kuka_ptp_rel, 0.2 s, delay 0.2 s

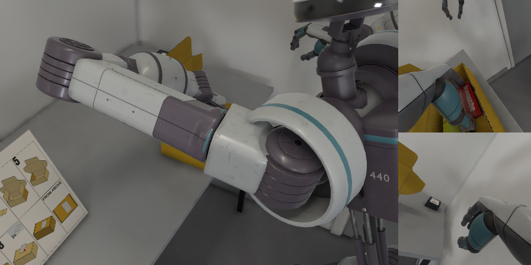R joints 53 118 -68 128 -55 -24 152, 514 -570 1025, 51 1 -86, 86 2 51, 31, tips 21 32 153, 30 84 155, 6 84 154. L joints 123 22 -123 118 49 -32 46, 549 -134 882, 8 3 -100, -30 95 0, 94, tips 21 0 154, 30 -113 155, 6 -114 155. Torso joints 473. Base. Camera -192 718 1810, 52 -56 -65, -71 -71 4

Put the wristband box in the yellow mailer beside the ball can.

R: PTP_REL {A1 0.00, A2 0.05, A3 -0.02, A4 0.07, A5 0.00, A6 -0.05, A7 -0.01}
R: GRIP(31.2)
L: PTP_REL {A1 -1.39, A2 0.14, A3 0.05, A4 -0.52, A5 -1.25, A6 -0.11, A7 -0.01}
L: GRIP(79.1)
